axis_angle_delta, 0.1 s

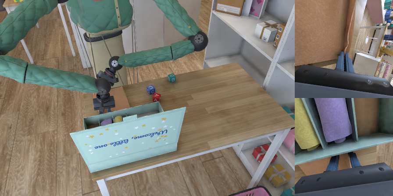R 583 -223 18, -2 -9 -100, -15 -98 9, 31. L 371 -204 26, 13 -71 -69, -11 -70 71, 3. Base. Camera 1492 -336 962, -67 28 -68, 42 91 -4

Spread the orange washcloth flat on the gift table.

right position: 0.1 0.3 0.5; rotation: 0.99 -0.14 0.00 3.0; gripper: 3.2
left position: 0.0 0.0 0.0; rotation: -0.65 0.72 -0.24 0.1; gripper: 0.6
base: 0.0 0.0 0.0
